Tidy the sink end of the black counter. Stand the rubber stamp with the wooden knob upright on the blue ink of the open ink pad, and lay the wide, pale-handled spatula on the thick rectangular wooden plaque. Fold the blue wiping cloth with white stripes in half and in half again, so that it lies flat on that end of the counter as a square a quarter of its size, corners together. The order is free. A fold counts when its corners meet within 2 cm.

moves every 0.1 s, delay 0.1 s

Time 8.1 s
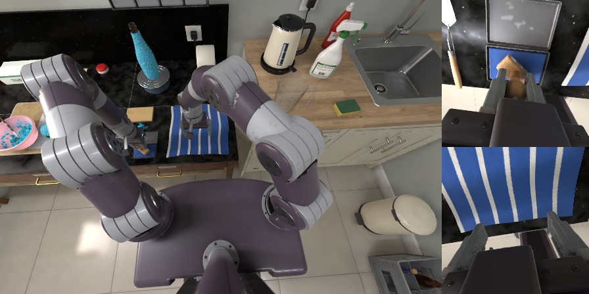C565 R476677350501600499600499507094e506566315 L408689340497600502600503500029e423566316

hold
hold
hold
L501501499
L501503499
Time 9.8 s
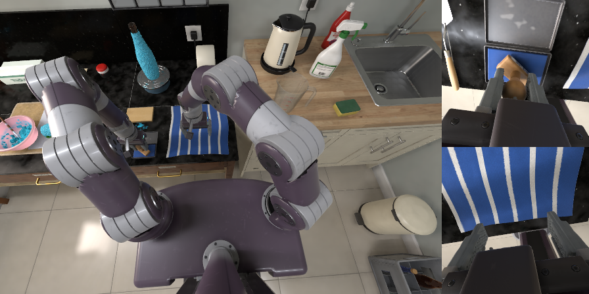C565 R476676350501600499600499507094e505566315 L408691339497600502600503501047e422568317

hold
L501495500
L501485499
L498473498
L487465494
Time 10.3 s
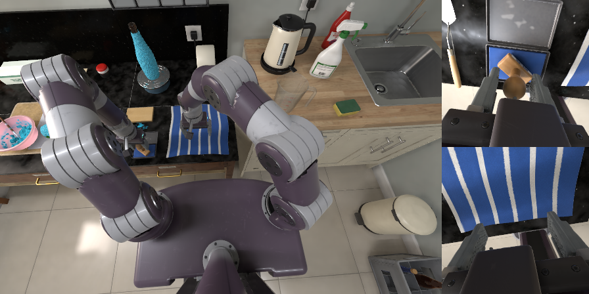C565 R476677350501600499600499507094e505566315 L408687339497600502600503501048e423566316

L473466489499499499500
L457479485499498498500
L448497483499497498500
L449516484499496499500
L458526486498497499500
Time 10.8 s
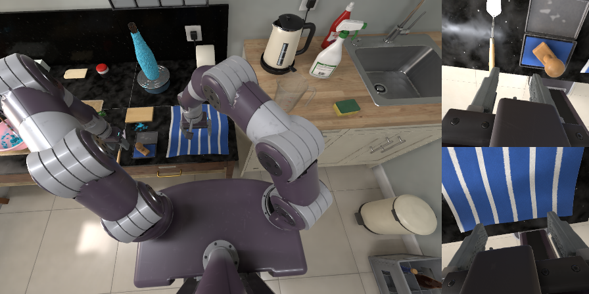C565 R476676350501600499600500507094e505566316 L389678333499600502600501504048e415559307

L472526490499498500500
L484520493
L494511496500499501500
hold
hold
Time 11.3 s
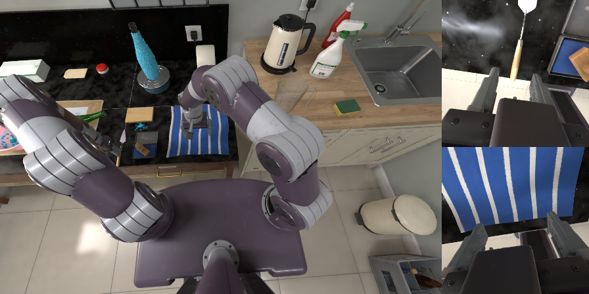C565 R476676350501600499600500507094e506566315 L379688329500600500600500507048e404569307

L500507503500500500488
L500516507
L501523508499499500500
L501525507
L501523504
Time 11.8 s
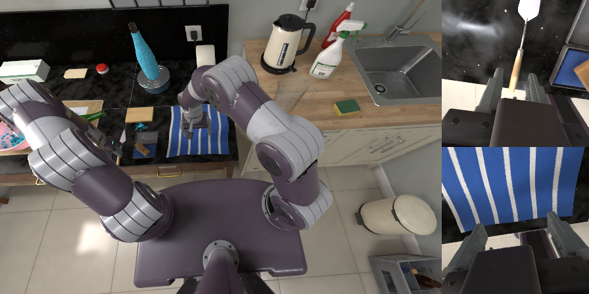C565 R476676350501600499600499507094e506566315 L378695332501600499600499507036e403575309

L501517501501500501500
L501509500
hold
L501499499
hold
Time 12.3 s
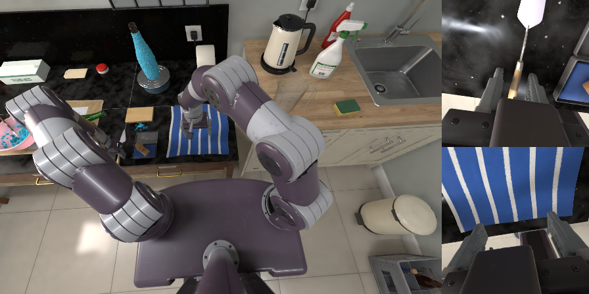C565 R476676350501600499600499507094e506566315 L378702333500600500600500508036e401582312

hold
L501501499
L501504499
L501499499
hold
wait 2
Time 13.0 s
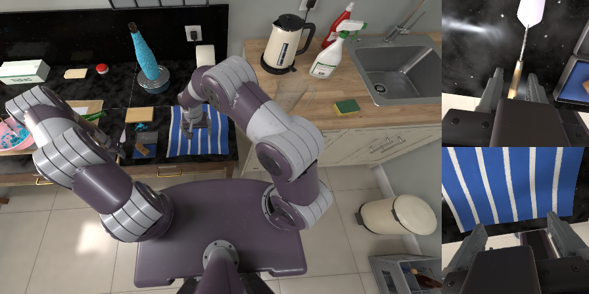C565 R476677350501600499600499507094e505566316 L378702333500600500600500508036e401582312

hold
hold
L501498499
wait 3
L501498500500500500464
hold
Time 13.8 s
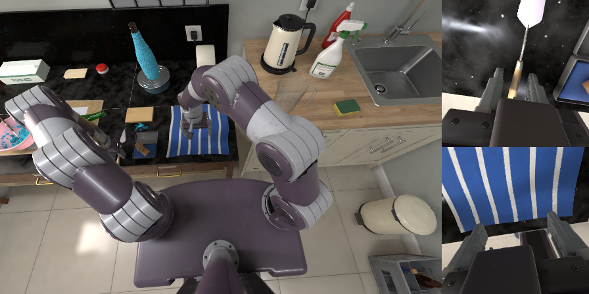C565 R476676350501600499600499507094e506566315 L378701333500600500600500508034e402582312

hold
hold
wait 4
L501489499500499500500
L502479501500497500500
L504469506500488500500
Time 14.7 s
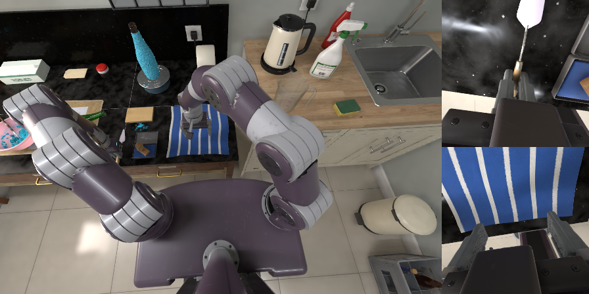C565 R476677350501600499600499507094e506566315 L379697333500600500600500509010e403578311

L506465514501478499500
L511471526501472499500
L516481539501469499500
L520491547501468498500
L521496550502467498500
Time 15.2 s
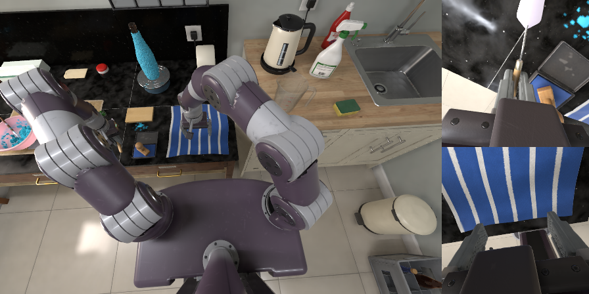C565 R476676350501600499600499507094e505566316 L384686349501600501584499555010e410573316

L521499550502467499500
L521498550502467499500
L521498551503468499500
L521499551503468499500
L521502551503468500500
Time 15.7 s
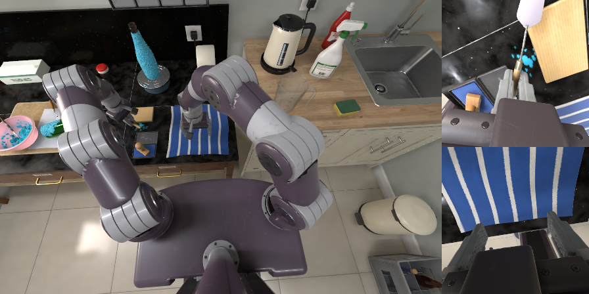C565 R476676350501600499600499507094e505566315 L393685373501600504544496589010e417579325

L520507549502468500500
L516515538502471499500
L511522526503476499500
L506522514502485500500
L503518507502493500500
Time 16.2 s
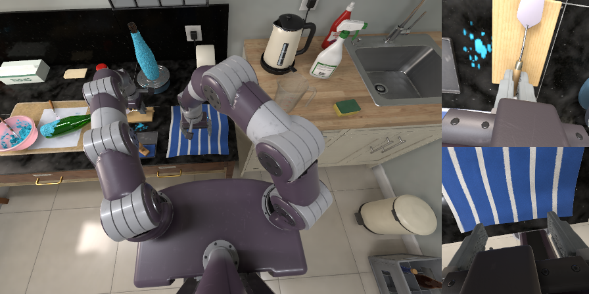C565 R476677349501600499600499507094e505566315 L401693392500600506496494600010e423596334

L502510502
hold
hold
hold
L500500499
L500502499
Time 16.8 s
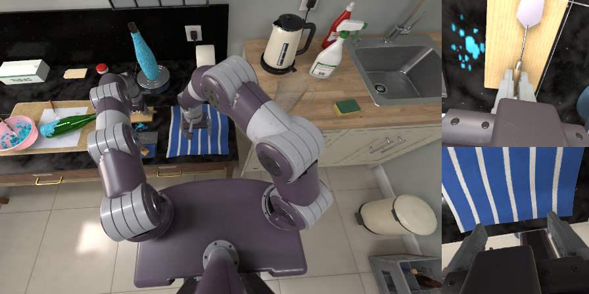C565 R476676349501600499600499507094e505566315 L401697393500600507493493599010e424602335

L501503499
L501504499
L501504499
L501498499
hold
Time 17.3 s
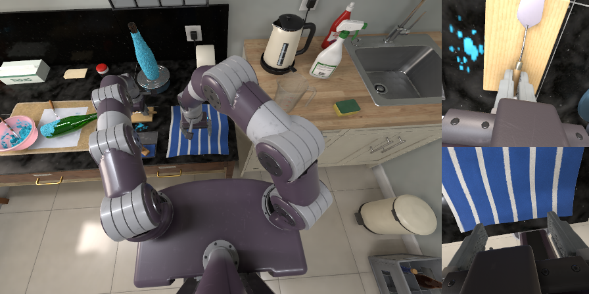C565 R476676350501600499600500507094e505566315 L401698394499600507493493599010e423604335

hold
L501499498
hold
hold
L501498499
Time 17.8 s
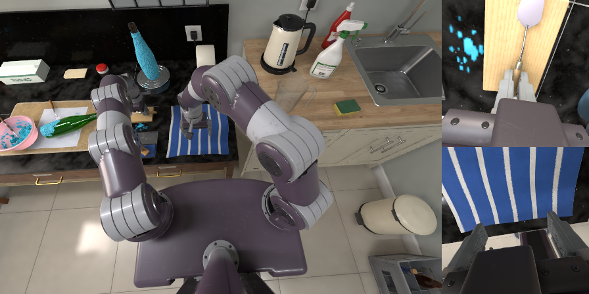C565 R476676349501600499600499507094e505566315 L401698393500600507493493599010e424603335

L501497499
hold
hold
hold
R501499499500500500460 L501498499500500500516
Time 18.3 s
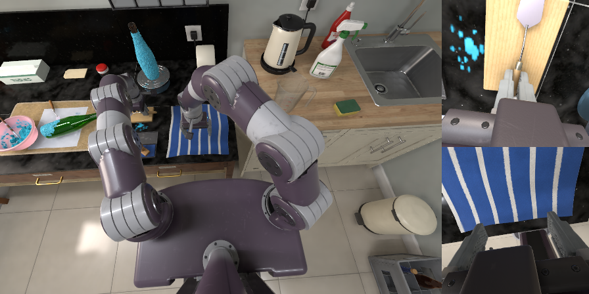C565 R476676349501600499600499507094e505566315 L401697393500600507493493599010e424603335

R501499499500500500460
R501499499500500500460
R501499499500500500472
hold
hold
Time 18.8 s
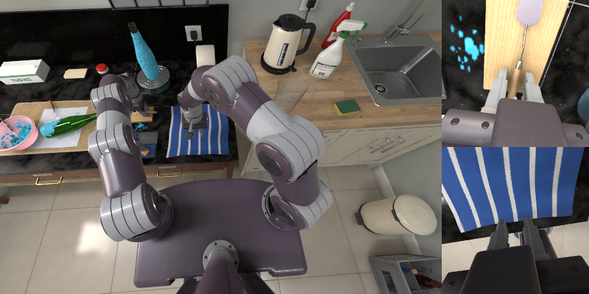C565 R476676349501600499600499507026e505566315 L401697393500600507493493599026e424603335

R503500499500503500500 L501493499
R507501497500509500500 L501483499
R513503496501518501500 L507473494
R518504494501525501500 L518467484499500500500
R522505493500530500500 L530470474498501500500
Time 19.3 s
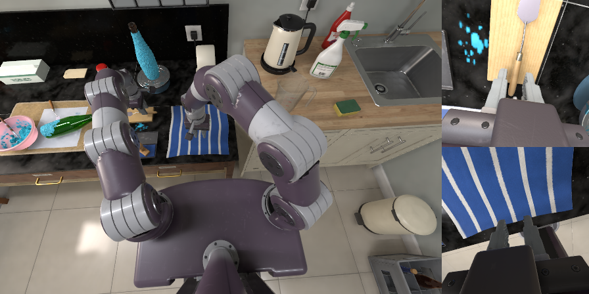C565 R480678349500600500599500489026e507566315 L403690392500600508493492599026e424596334

R523505493500532500500 L539479467
R523506493500533500500 L543487462498501500500
R523506493500533500500 L544490460497501500500
R523506493500533500500 L539492457497501500500
R523506493500533500500 L532497451497501500500
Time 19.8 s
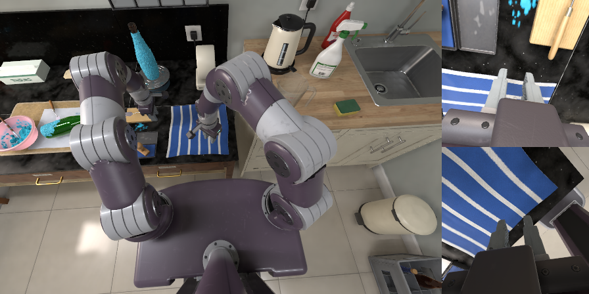C565 R491681345500600499577499436026e511564316 L422681375499600505495495600026e434573329

R522506493501533500500 L524502446497502499500
R522506493501533500500 L518506443497502499500
R522505493500532500500 L515507443
R522505493500531500500 L513507446497501500500
R519505494500526500500 L511506454
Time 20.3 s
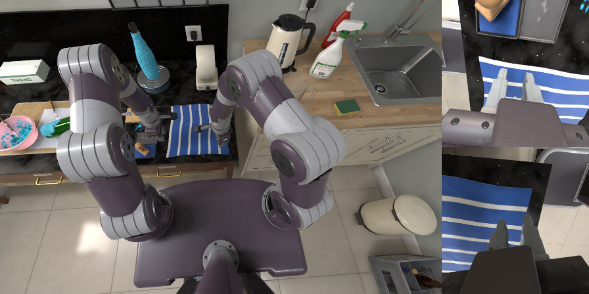C565 R502684342500600500527500404026e516564317 L433684348500600502497498600026e439563321

R514504496500520500500 L509505466
R509502497500512500500 L506503479
L502501490
L500499497499500500500
hold
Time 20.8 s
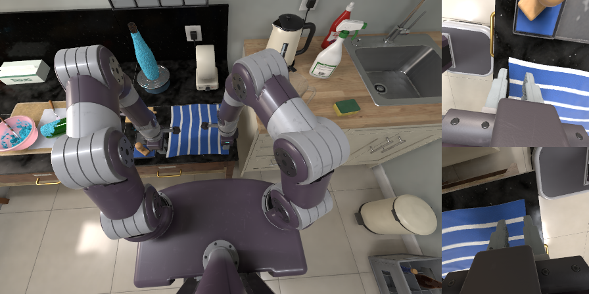C565 R507686341499600500502500400026e519564318 L436686336500600500498500600026e440561318

hold
hold
L501499499
hold
R501499499
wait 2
R501499499
hold
R500500499 L501501499
R500508499 L503508500
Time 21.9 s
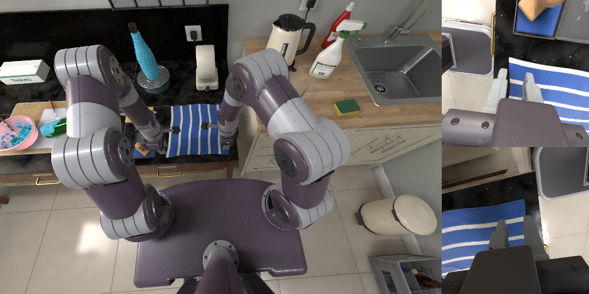C565 R507686341500600500503500400026e519564318 L436686336500600500498500600026e440561318

R500517499 L505517502
R500524500 L505525503501499500500
R500527500 L505527502
R500524499501499500500 L503524501
R500518499 L502518500
